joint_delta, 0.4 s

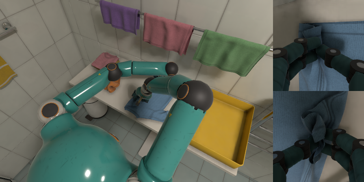R joints 160 37 -132 110 -37 22 139, 460 56 906, 11 38 -92, -19 91 36, 0, tips 0 -7 143, 12 9 146, -12 7 144. L joints 121 21 -82 51 -110 98 -44, 664 42 896, 29 40 -87, -7 -89 -44, 0, tips 0 5 144, 12 -5 145, -12 -7 146. Torso joints 384. Base. Camera 35 -254 1667, 48 37 -79, 58 -81 -2

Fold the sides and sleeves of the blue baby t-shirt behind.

R502484502488505510505500t500506497i500493497m500495498 L498504505507503496506500t500498499i500501500m500503499
